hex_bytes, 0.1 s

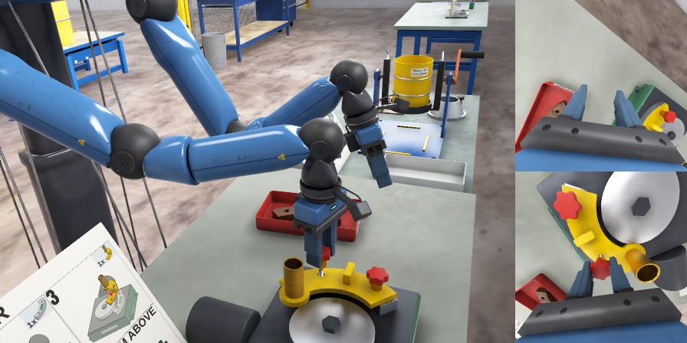R 80 516 662, 0 100 0, -66 0 -75, 32. L 234 469 856, 31 94 -14, -4 -13 -99, 50. Base. Camera 657, -3 46 89, 100 7 0

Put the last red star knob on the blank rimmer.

80080083B800800800C4C800800800800800800788800800800
